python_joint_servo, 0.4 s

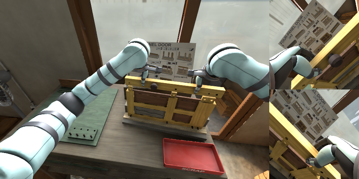R joints 76 47 -49 98 89 -109 94, 561 -131 1138, 0 0 -100, 100 0 0, 16, tips 13 23 104, 19 51 105, 5 52 105. L joints 68 30 -32 96 83 -129 96, 560 94 1138, 0 0 -100, -100 0 0, 16, tips 13 -23 104, 21 -52 105, 5 -53 105. Torso joints 318. Base. Head 14 36. Camera 110 21 1460, 75 20 -63, 25 -97 -1
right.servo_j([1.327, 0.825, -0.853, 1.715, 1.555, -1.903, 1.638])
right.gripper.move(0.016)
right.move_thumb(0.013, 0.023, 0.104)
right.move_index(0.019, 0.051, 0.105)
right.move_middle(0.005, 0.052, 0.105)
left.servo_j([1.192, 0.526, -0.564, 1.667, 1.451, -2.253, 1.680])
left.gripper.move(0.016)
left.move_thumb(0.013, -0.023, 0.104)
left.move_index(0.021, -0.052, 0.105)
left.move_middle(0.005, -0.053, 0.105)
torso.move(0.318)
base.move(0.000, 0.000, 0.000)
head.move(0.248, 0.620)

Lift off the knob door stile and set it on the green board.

right.servo_j([1.367, 0.925, -0.874, 1.923, 1.699, -2.000, 1.828])
right.gripper.move(0.002)
right.move_thumb(0.016, 0.047, 0.096)
right.move_index(0.018, 0.038, 0.101)
right.move_middle(0.004, 0.041, 0.100)
left.servo_j([1.223, 0.627, -0.618, 1.877, 1.703, -2.422, 1.966])
left.gripper.move(0.002)
left.move_thumb(0.015, -0.046, 0.095)
left.move_index(0.019, -0.041, 0.101)
left.move_middle(0.004, -0.042, 0.100)
